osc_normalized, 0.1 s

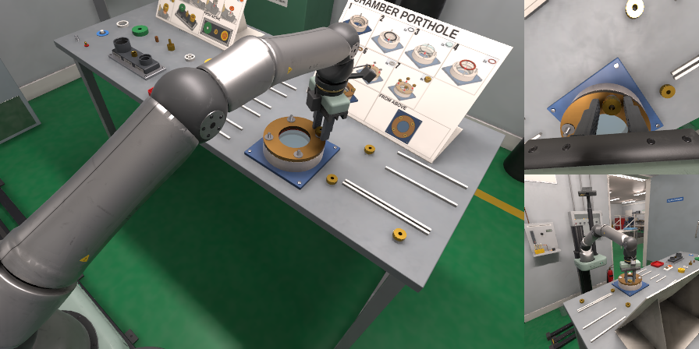R 741 -44 75, 0 0 -100, -50 -87 0, 34. Base. Camera 174 -328 621, 50 41 -76, 66 -75 2

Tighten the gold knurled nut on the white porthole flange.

[0.000, 0.000, 0.000, 0.000, 0.000, -0.047, 0.38, 0.000, 0.000, 0.000]
